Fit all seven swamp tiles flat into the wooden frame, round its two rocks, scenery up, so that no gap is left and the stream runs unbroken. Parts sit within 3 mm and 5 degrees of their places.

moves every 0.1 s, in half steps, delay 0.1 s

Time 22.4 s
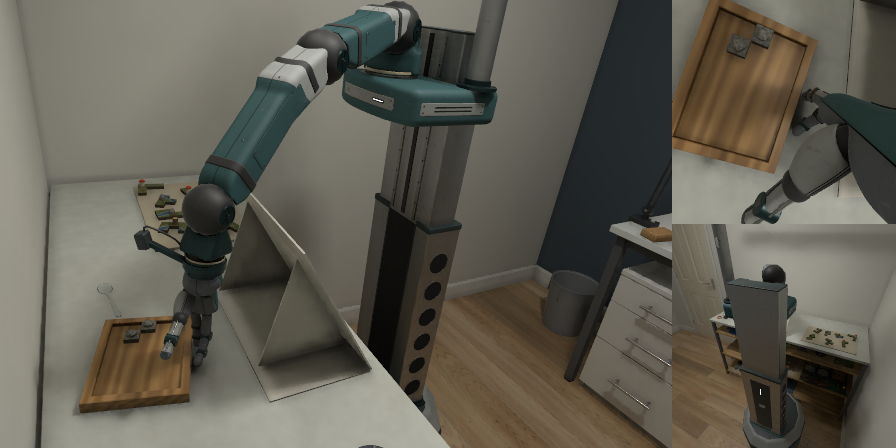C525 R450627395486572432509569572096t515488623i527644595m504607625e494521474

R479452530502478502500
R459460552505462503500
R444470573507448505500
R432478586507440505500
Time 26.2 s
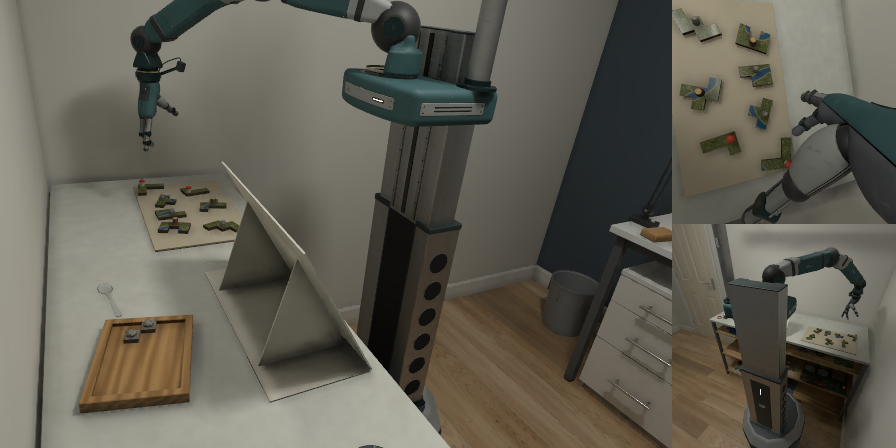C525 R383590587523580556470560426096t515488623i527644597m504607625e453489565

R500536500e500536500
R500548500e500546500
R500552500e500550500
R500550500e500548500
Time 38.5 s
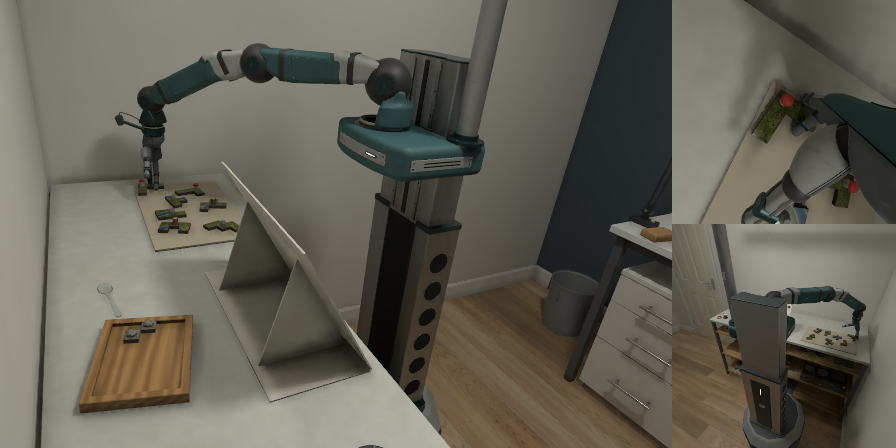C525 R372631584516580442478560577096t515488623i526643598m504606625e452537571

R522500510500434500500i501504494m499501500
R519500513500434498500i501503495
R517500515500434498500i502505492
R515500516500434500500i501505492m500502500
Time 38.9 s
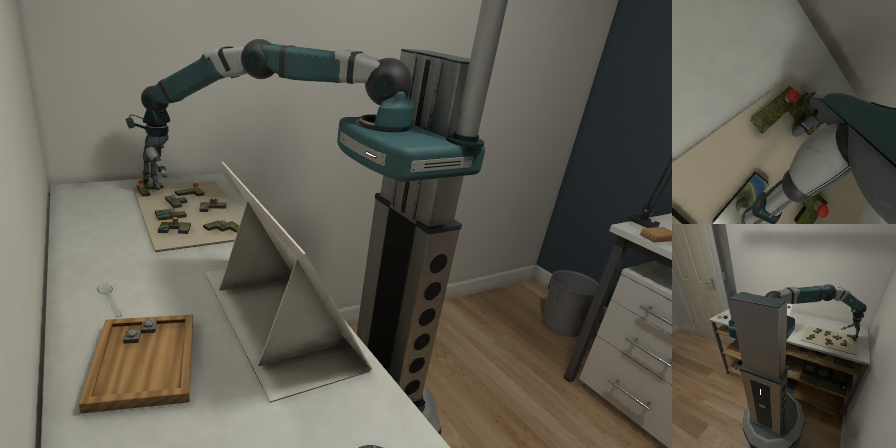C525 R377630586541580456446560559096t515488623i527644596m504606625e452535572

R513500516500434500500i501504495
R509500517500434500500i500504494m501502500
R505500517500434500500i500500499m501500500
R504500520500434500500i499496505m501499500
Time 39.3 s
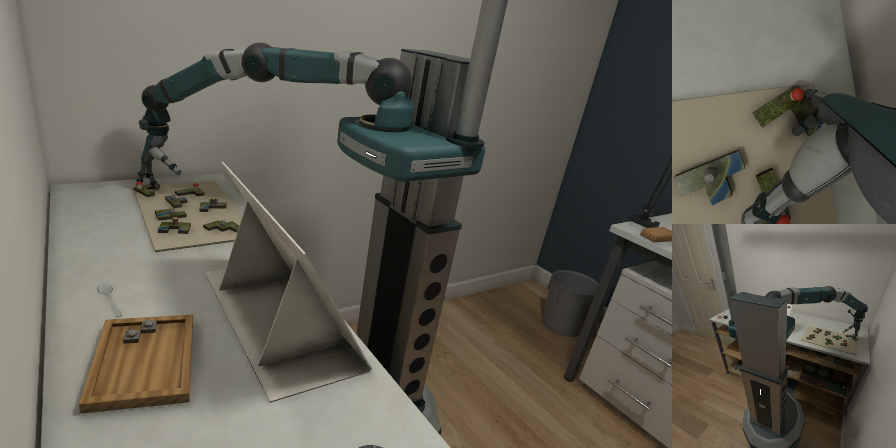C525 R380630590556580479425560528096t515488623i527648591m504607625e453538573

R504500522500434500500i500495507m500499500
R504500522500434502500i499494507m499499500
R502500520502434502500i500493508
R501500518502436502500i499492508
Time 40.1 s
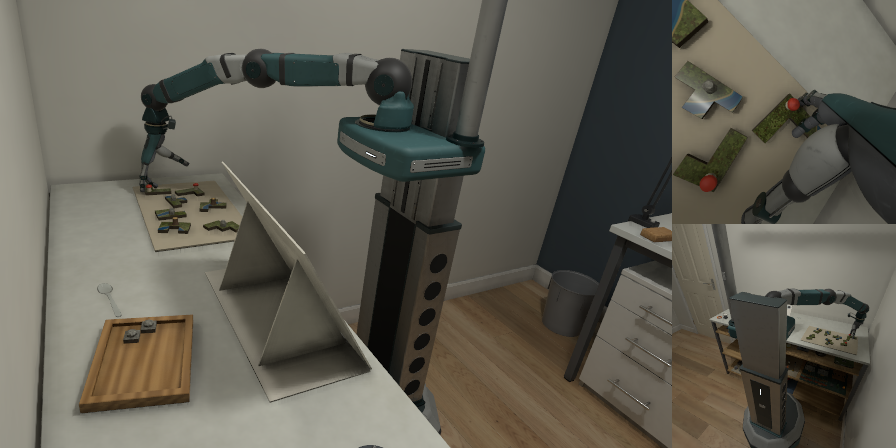C525 R381630600550581530429558461096t515488623i527639602m503605625e453541574

R500500502500496500500i500509490m503506499
Ri500503497m503504500
R500502500i500498502m502500501
Ri500496505m499496502
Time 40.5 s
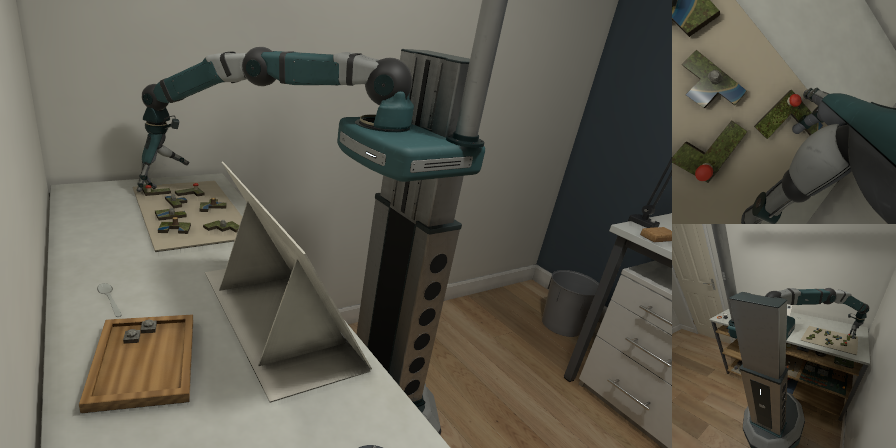C525 R381630601547581534431558457096t515488623i527647592m505610624e453540574

Rm497491502
Rm497494500
R501500496500506498500m499499499
R504500491500516498500
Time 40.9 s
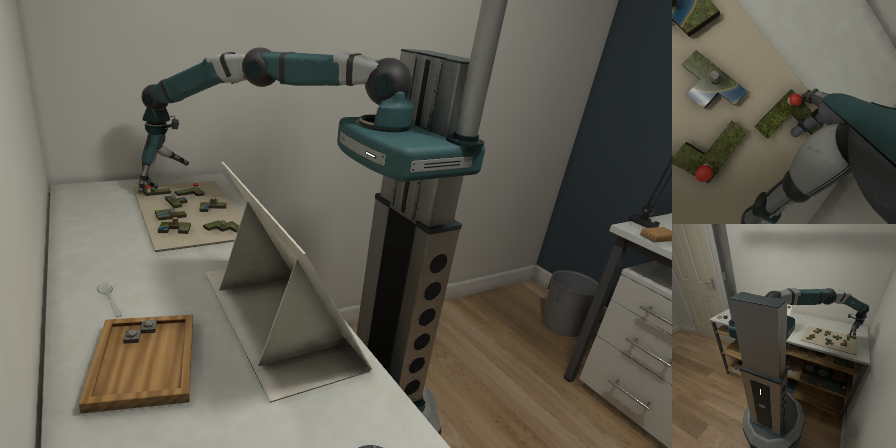C525 R381630601548581534431558457096t515488623i527644596m504605626e453540574

R506496487497528496500
R507490484497536496500m500501500
R509478484499532496500m500501500
R512464486500520498500
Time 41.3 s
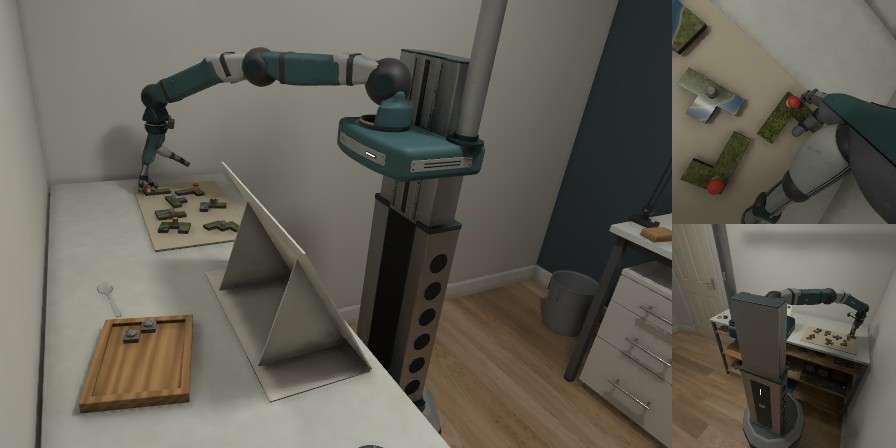C525 R382630598554580524426559469096t515488623i527644597m504606625e453539573

R521460480500492498500
R535466469500466498500
R549480455500440500500
R559492443500422500500
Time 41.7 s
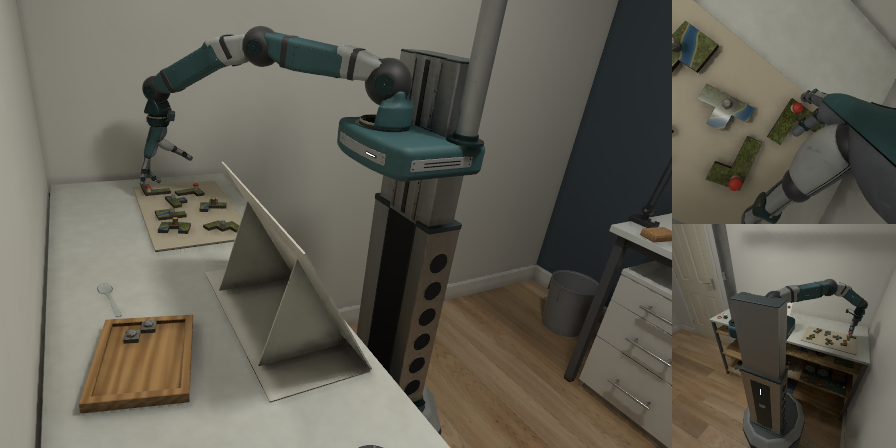C525 R386623594555580525428560467096t515488623i527644597m504606625e453525572

R563498432500412500500
R559498424500410498500
R551498424500412498500
R542500429500416498500
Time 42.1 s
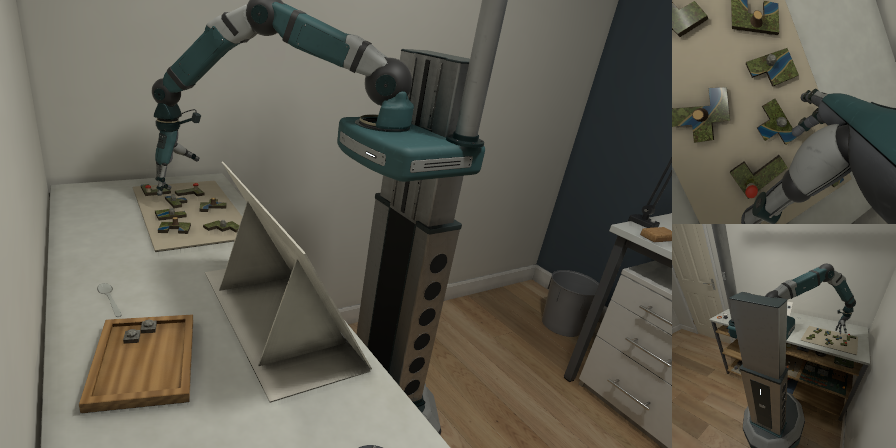C525 R396622584535580549452560436096t515488623i527644597m504606625e457506563

R531500446500434498500
R520500464500456498500
R509500482500478500500
hold
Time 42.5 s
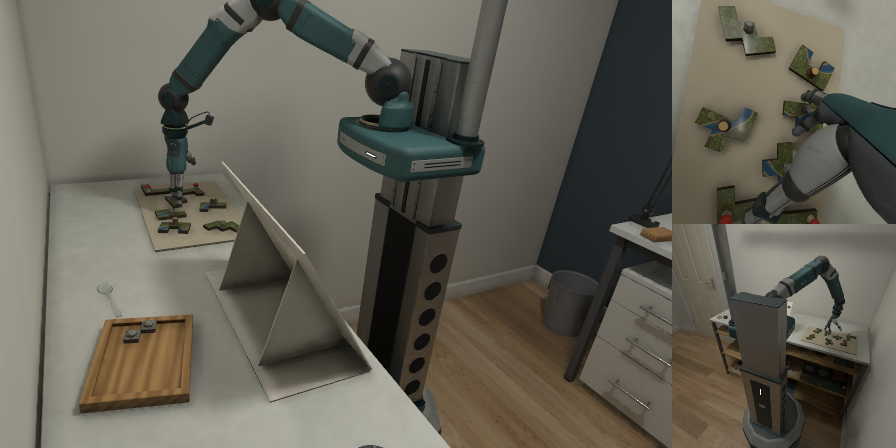C525 R403622571504580560494560420096t515488623i527644597m504606625e459498556

hold
R500500500
hold
R502508500
R502516502
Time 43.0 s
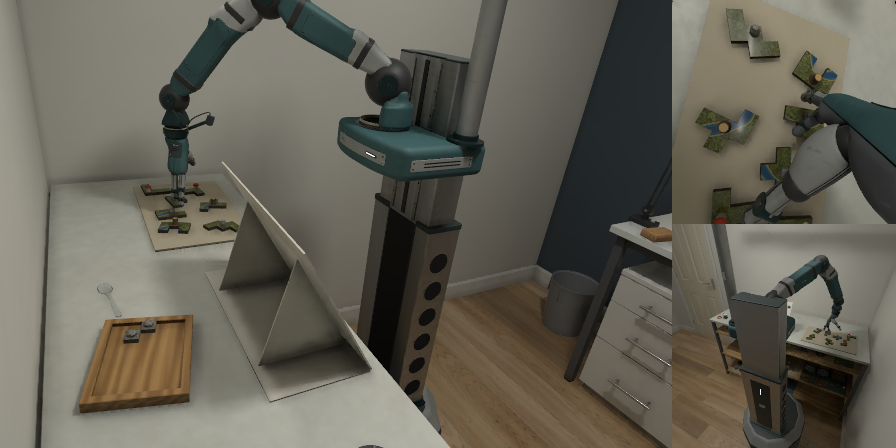C525 R403622570502580560497560420096t515488623i527644597m504606625e459498555

R502530502
R502538502500502500500
R506536499500510498500
R509524496500522500500
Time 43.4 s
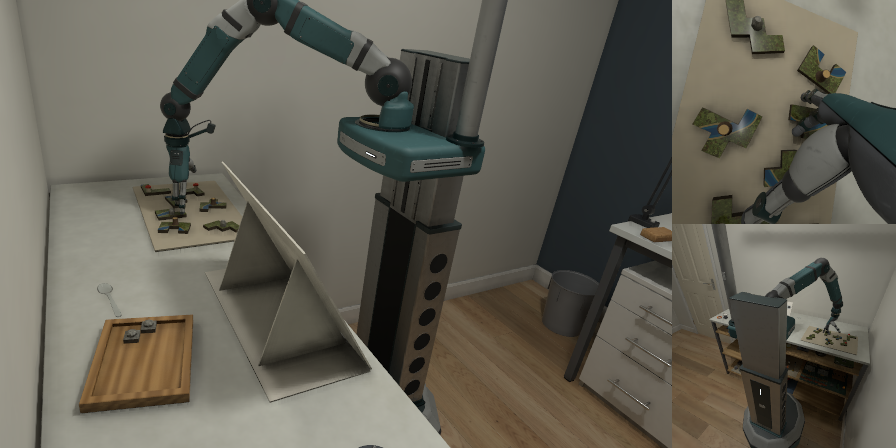C525 R404628570503580560496560420096t515488623i527644597m504606625e458501556

R519512494500542500500
R527504491500558500500
R530500486500568500500
R531498478500570500500
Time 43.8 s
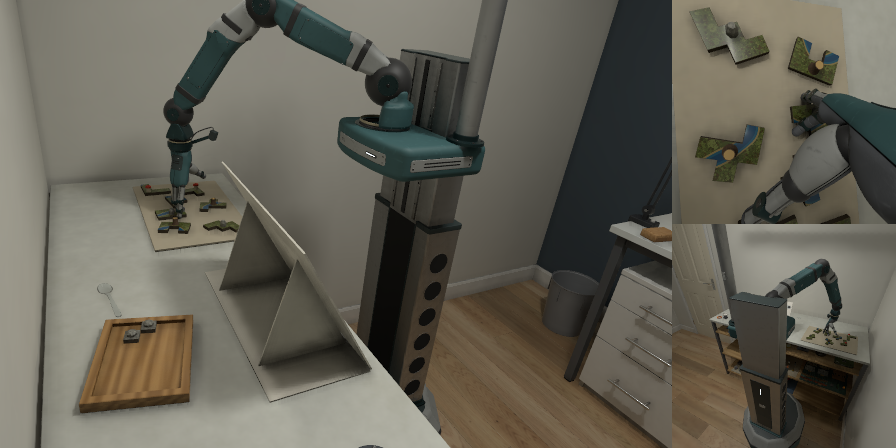C525 R408630569519580557476560424096t515488623i527644597m504606625e457503556

R529500470500570500500
R526502463500570500500
R519500458500570500500
R518498456500568500500
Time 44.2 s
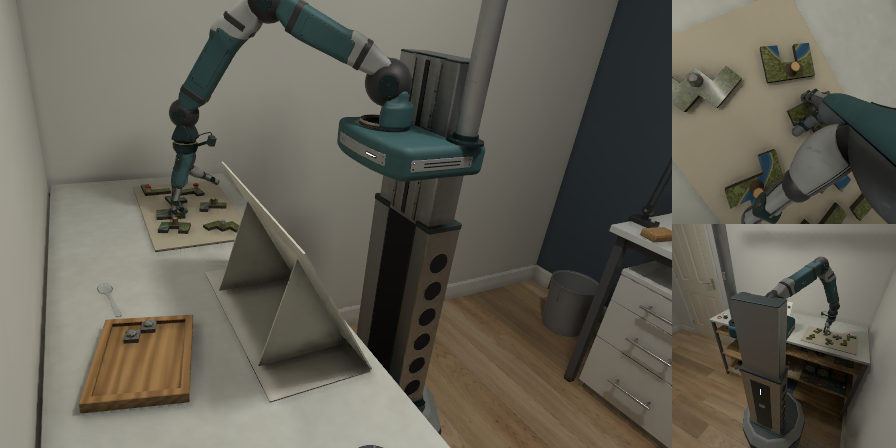C525 R415630561546580539439560449096t515488623i527644597m504606625e458500555

R512498455500568500500
R508500454500568500500
R499500451500568500500
R493502452500568500500
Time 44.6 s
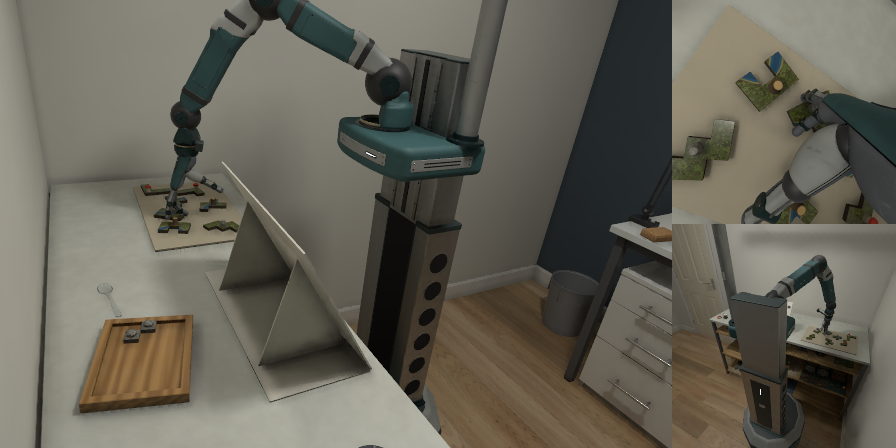C525 R418630552558580516423560478096t515488623i527644597m504606625e459498551

R488500455500568500500
R482500459500566500500
R476502460500566500500
R473504462500568500500
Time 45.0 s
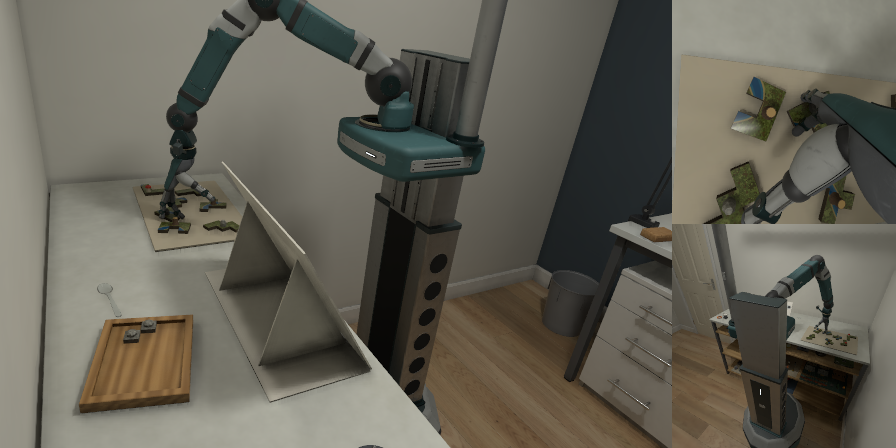C525 R415630541558580484423560521096t515488623i527644597m504606625e459499548

R470502467500570500500
R468500469500570500500
R463500474500570500500
R458500479500570500500
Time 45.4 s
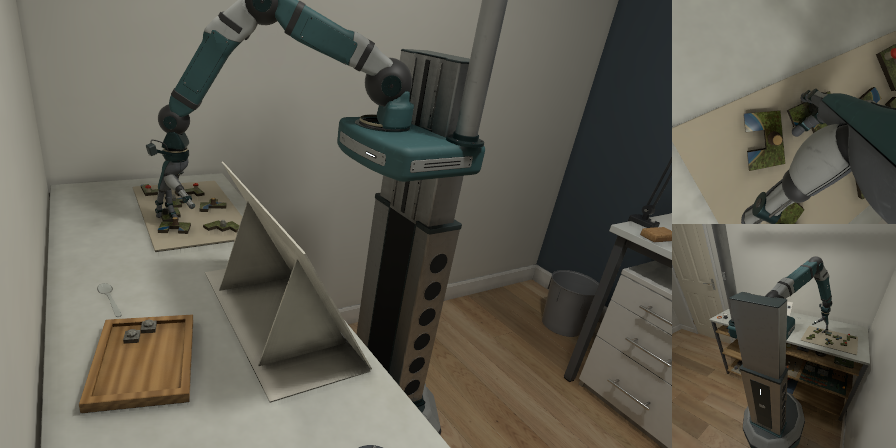C525 R408631533544580459442561555096t515488623i527644597m504606625e458501544

R452500484500570500500
R451500489500570502500
R448500495500570502500
R449502501500572500500
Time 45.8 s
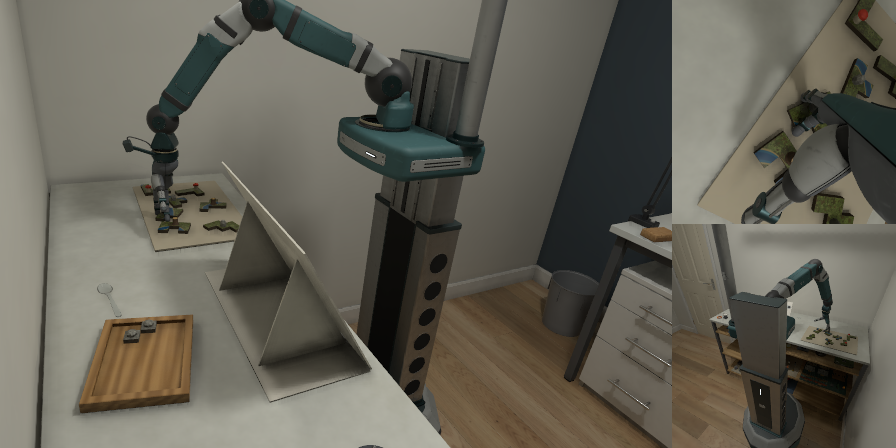C525 R397631529519580443475560576096t515488623i527644597m504606625e456504543

R450500507500570500500
R455498510500566500500
R467498510500550502500
R479498508500534502500
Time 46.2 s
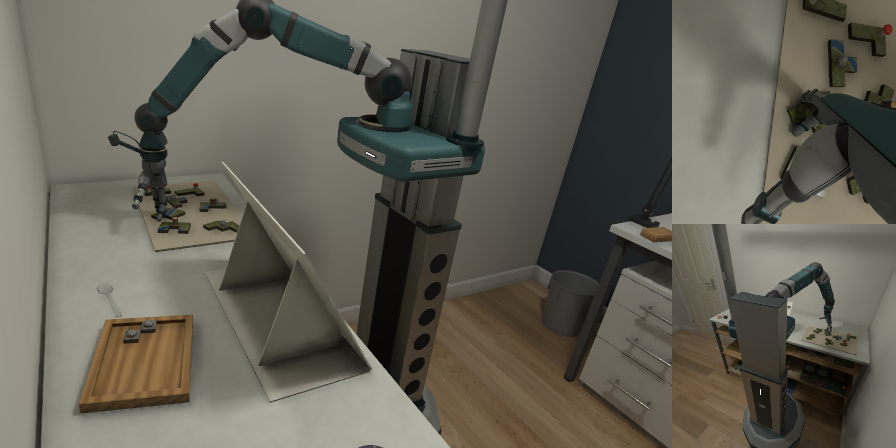C525 R386630531491580441513560579096t515488623i527644597m504606625e454509543

R491498504500518500500
hold
hold
R504500497500492500500
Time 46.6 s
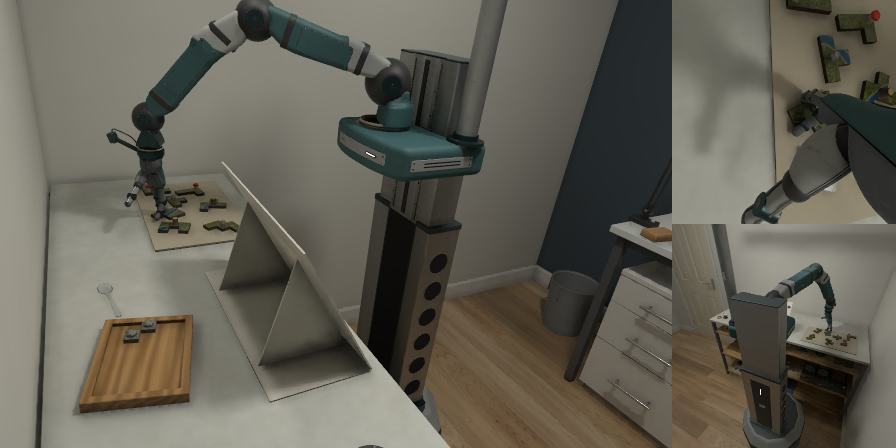C525 R384630532484580442522560577096t515488623i527644597m504606625e454510543

R508500497500484500500
R513498496500472500500
R517496495500462500500
R517490495500460500500
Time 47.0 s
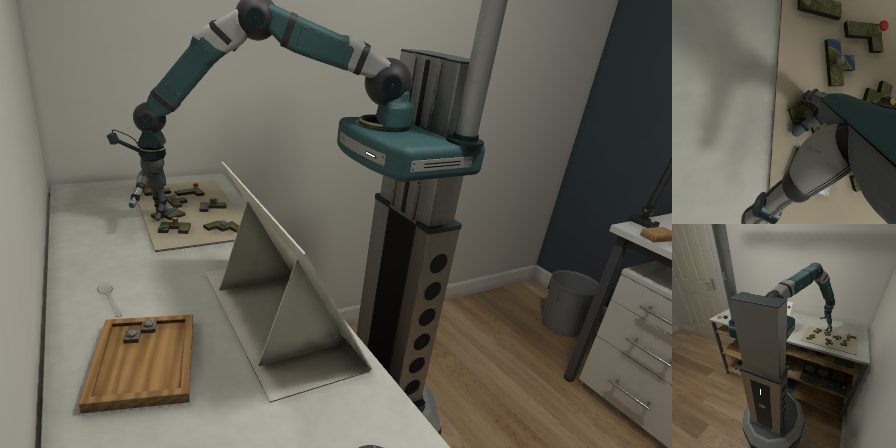C525 R387630531492580440511560579096t515488623i527644597m504606625e454509543

R515484495500464500500
R518472497500470500500
R526464495500472500500
R543466488500462500500
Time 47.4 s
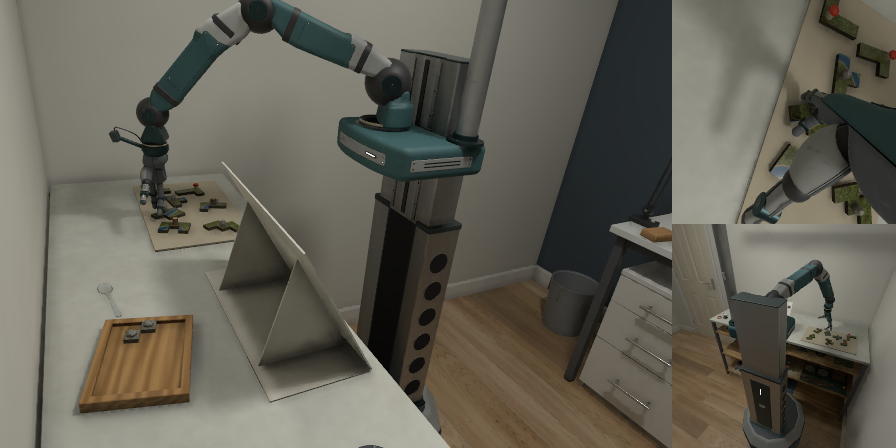C525 R391626530507580440491560579096t515488623i527644597m504606625e456505543

R561476479500446500500
R577490476500430500500
R586498480500420500500
R591500487500416498500
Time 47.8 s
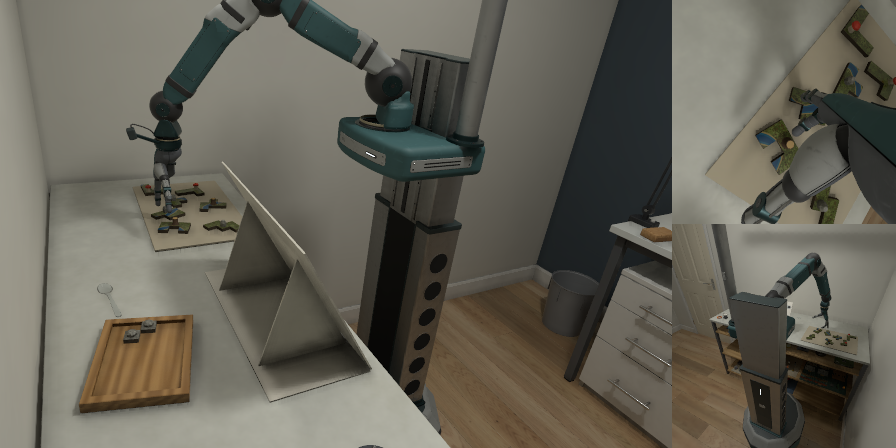C525 R405622526530580448460560569096t515488623i527644597m504606625e460496541

R588496492500416498500
R579496496500420500500
R566496496500428500500
R548498497500446498500
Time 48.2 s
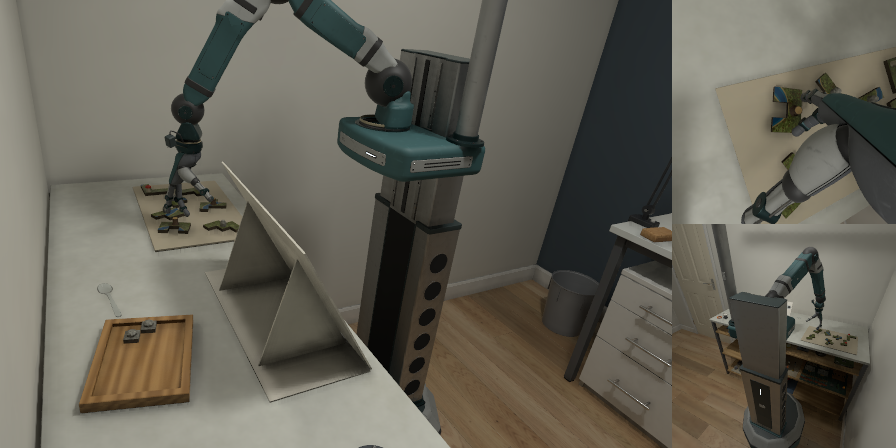C525 R421621525551580469431560541096t515488623i527644597m504606625e465489539

R528500499500464498500
R512502500500482500500
R504500501
hold
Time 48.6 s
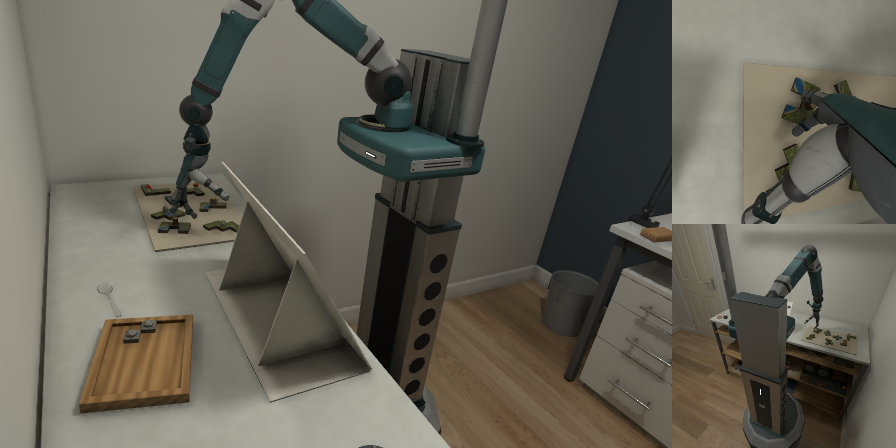C525 R428621526558580485422560519096t515488623i527644597m504606625e467487538

hold
R500508500
R498518502
R498530502
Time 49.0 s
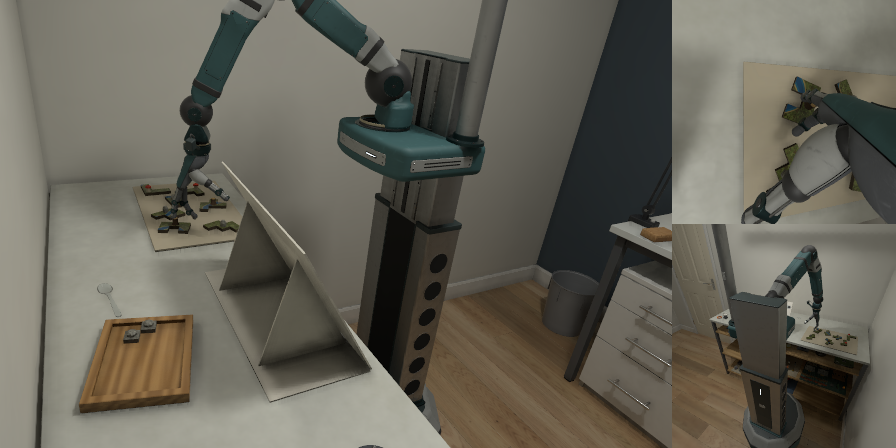C525 R428622526558580485422560519096t515488623i527644597m504606625e467487538

R497540505500498500500
R499538506500492500500
R502530512500484500500
R504516520500468500500
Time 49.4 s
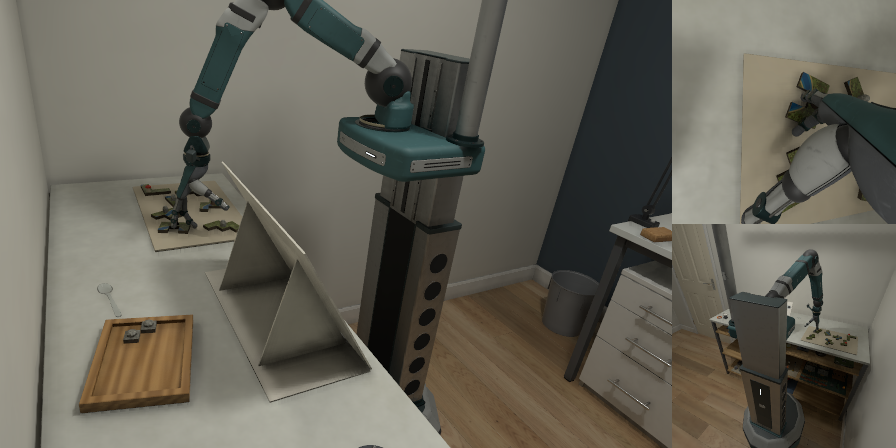C525 R428629527559580487422560518096t515488623i527644597m504606625e463492538

R501506528500454500500
R497500537500442500500
R494500544500436500500m500502500
R490500547500436500500m500503499
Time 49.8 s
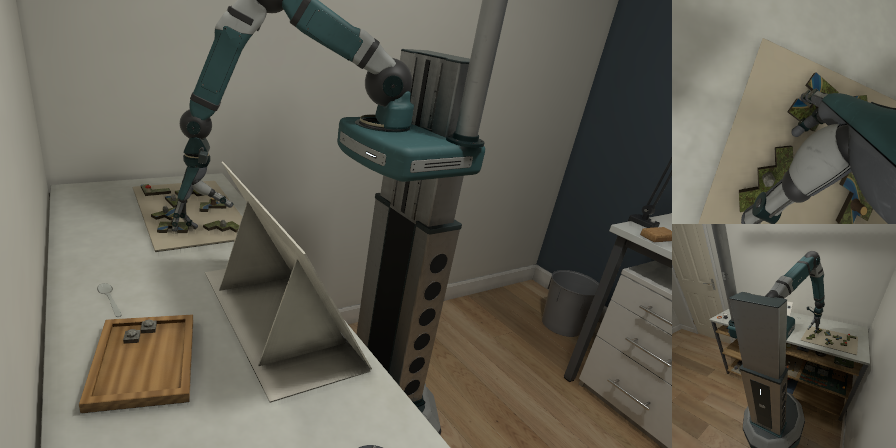C525 R428631534560580508421560489096t515488623i527644597m504606625e462494540

R488500547500436500500m500504499
R482500544500434500500
R477500543500434498500m500502500
R474500537500436498500i499499501m500500501
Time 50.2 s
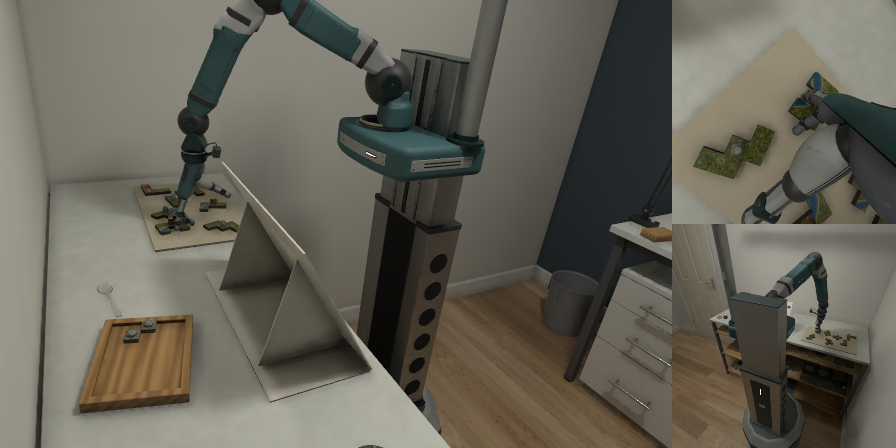C525 R425631544550580534434560455096t515488623i527644596m504608625e461495544

R475500531500440500500m499498501
R480498522500454500500i499498502m499497501
R484498513500468500500i500499501m499497500
R491498506500484500500i501500500m500499500
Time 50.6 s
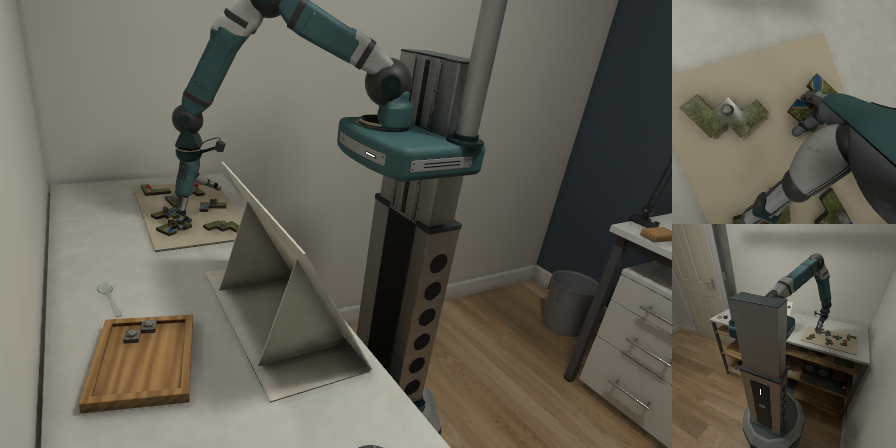C525 R420630550535580549453560435096t515488623i526643597m504606626e460497547

Rm501501499
Ri500501499
hold
hold
R504500499500506500500
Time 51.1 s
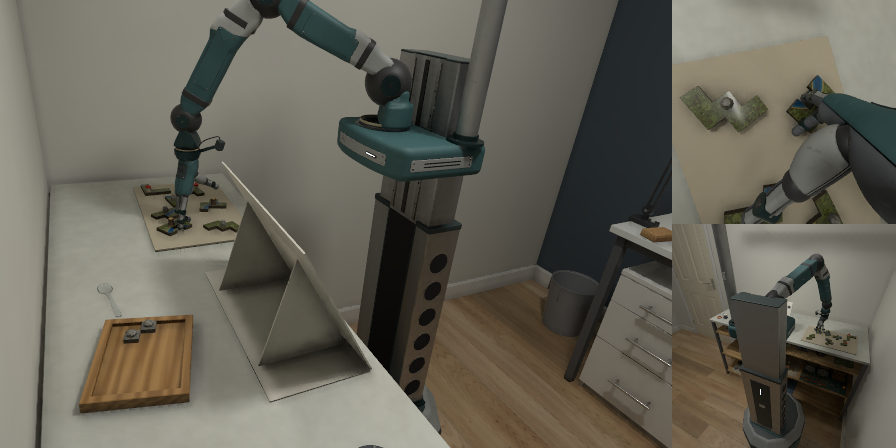C525 R419630551532580551458560432096t515488623i527643597m504606625e459497547

R508500497500514500500
R510500490500526500500
R514496487500534500500
R516484489500532500500
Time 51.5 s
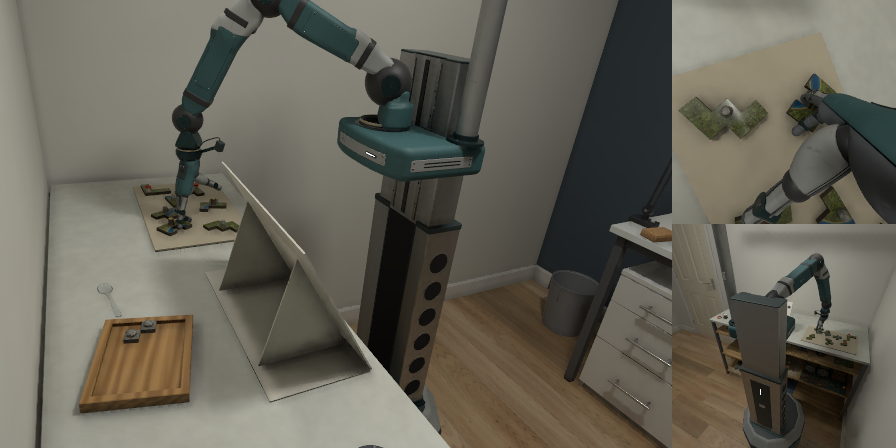C525 R420630550536580548452560436096t515488623i526643597m504606625e460497547

R515470493500524500500
R510462498500504500500
R507462507500480500500
R507472515500454500500
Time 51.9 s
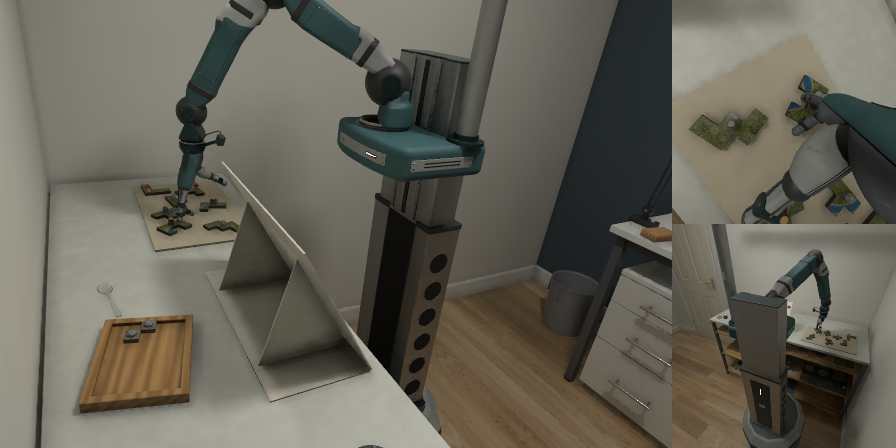C525 R423624549542580543443560443096t515488623i526643597m504606625e463492546

R510484523500434498500
R508494523500422498500
R506500521500416500500
R503500516500418500500
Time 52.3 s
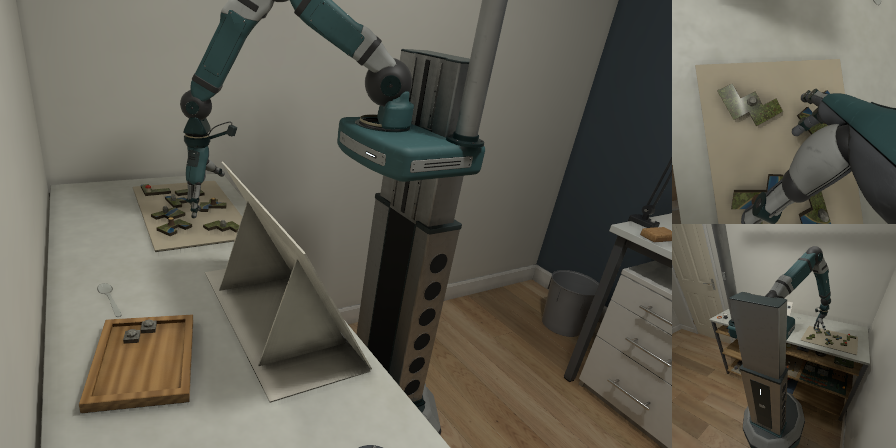C525 R424621553519580557476560424096t515488623i526643597m504606625e465488547

R504500511500424500500
R501500506500442500500
R500502502500462500500
R498502500500482500500
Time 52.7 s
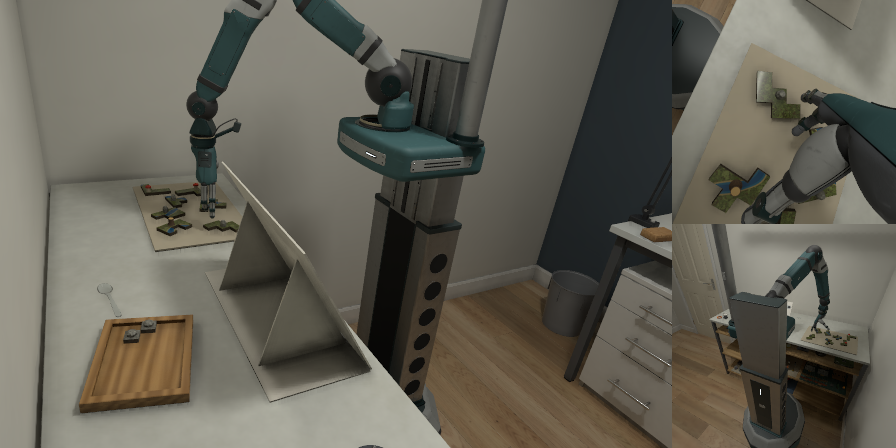C525 R423621555490580559513560421096t515488623i526643597m504606625e466486547

R498500500500494500500
hold
hold
R500508500
R502518498
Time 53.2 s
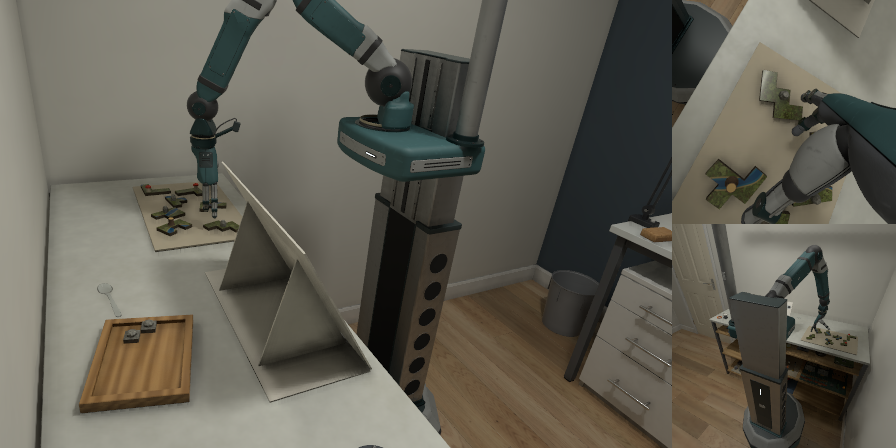C525 R423622555487580559517560422096t515488623i526643597m504606625e466486547

R502530498
R502538500
R506536501500510500500
R513526502500522500500
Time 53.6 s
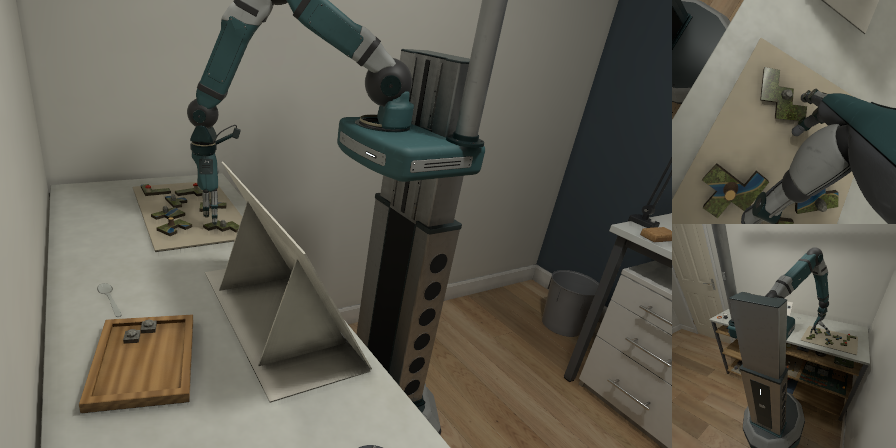C525 R423627555487580559517560422096t515488623i526643597m504606625e464490547

R525512504500542500500
R536502506500558500500
R542498507500570500500
R543498504500574500500
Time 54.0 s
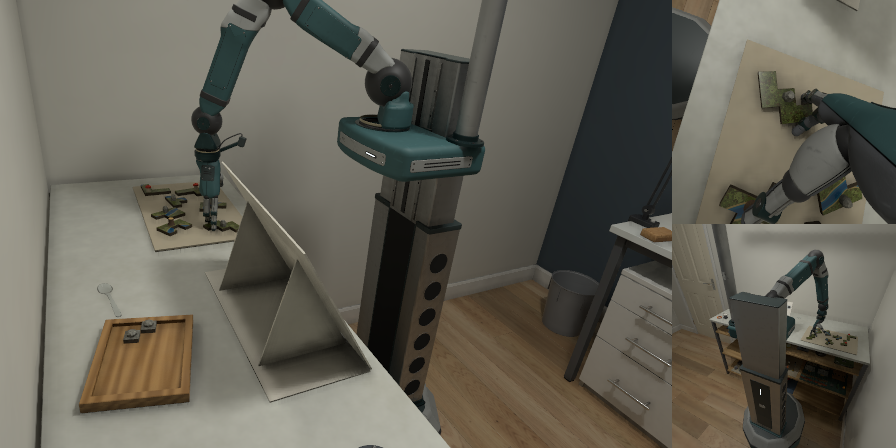C525 R428630556503580560496560420096t515488623i526643597m504606625e463492548

R539498503500574500500
R535498500500572500500
R534498496500572500500
R535498492500572500500
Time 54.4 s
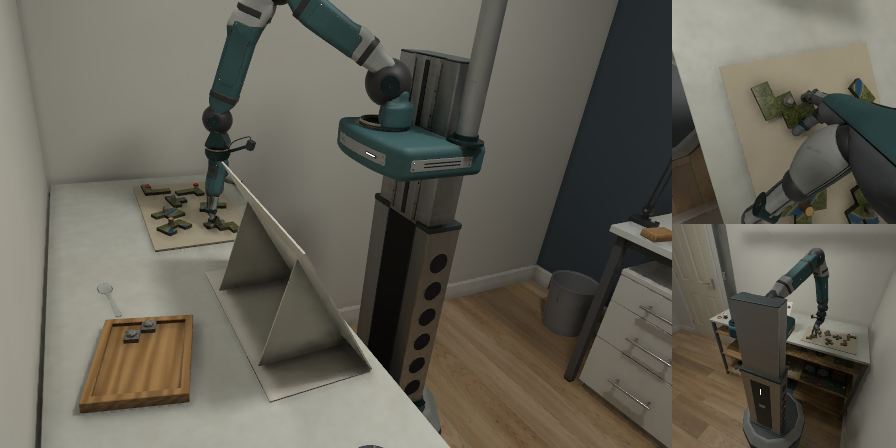C525 R438630556533580551457560433096t515488623i526643597m504606625e464489550

R534500488500572498500
R531500482500570500500
R529502479500570500500
R526502477500568500500
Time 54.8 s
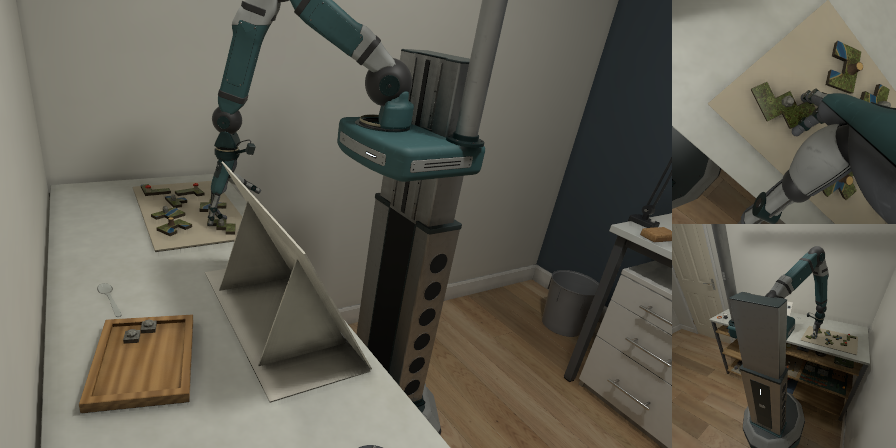C525 R445630553553580528430560462096t515488623i526643597m504606625e466488551

R524500475500568500500
R522498474500568500500
R519498472500568500500
R513500471500568500500
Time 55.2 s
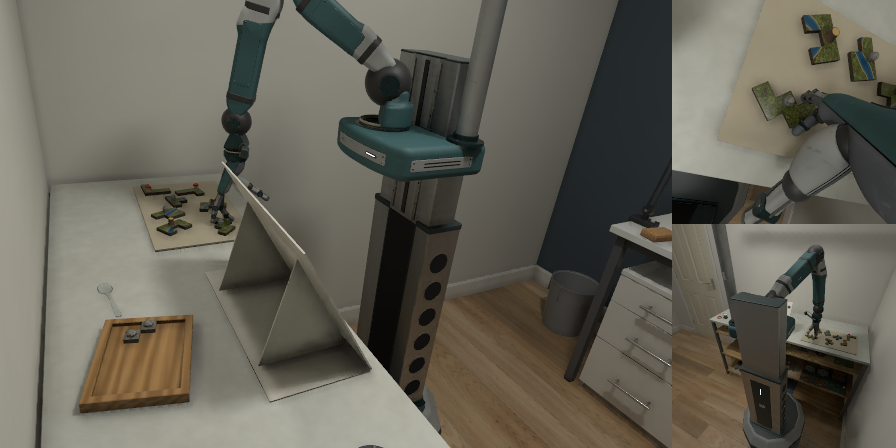C525 R451630547560580500420560500096t515488623i526643597m504606625e467486550

R508502468500566500500
R504502467500566498500
R500502467500566500500
R497500470500566500500
